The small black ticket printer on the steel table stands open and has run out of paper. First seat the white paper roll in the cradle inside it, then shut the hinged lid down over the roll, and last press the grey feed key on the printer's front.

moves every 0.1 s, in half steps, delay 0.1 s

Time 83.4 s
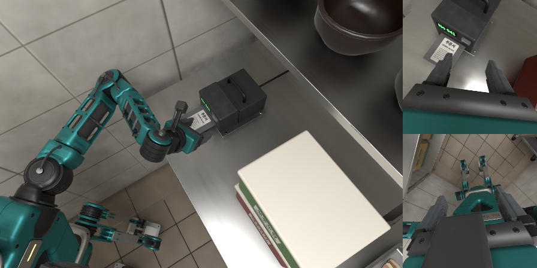C566 R430625229500600500474500404094e411603166 L486674333543573554578500438064e422654361

Re500498500 L501458483491500505500e509450492
L501460480491500505516e509454489
L505456482491500508500e512456487
L507458483491500508506
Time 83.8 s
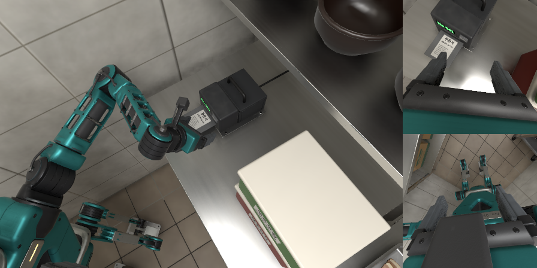C566 R430625229500600500474500404094e411604166 L486666329539577550578500438088e424645360

L506470486493500504500e508470488
L508478491494500503500
L503484495
hold
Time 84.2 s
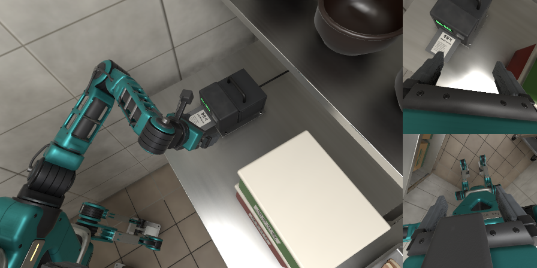C566 R430625229500600500474500404094e411604166 L488659326536582545578500438094e426638357

hold
hold
hold
hold
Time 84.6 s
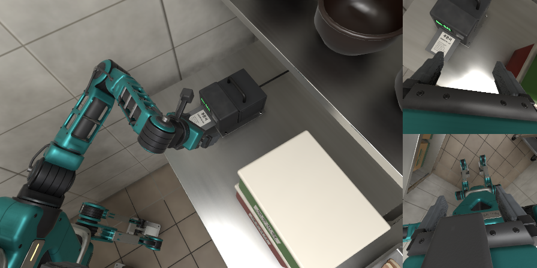C566 R430625229500600500474500404094e411604166 L487658326536582545578500438094e426638357

hold
hold
hold
hold
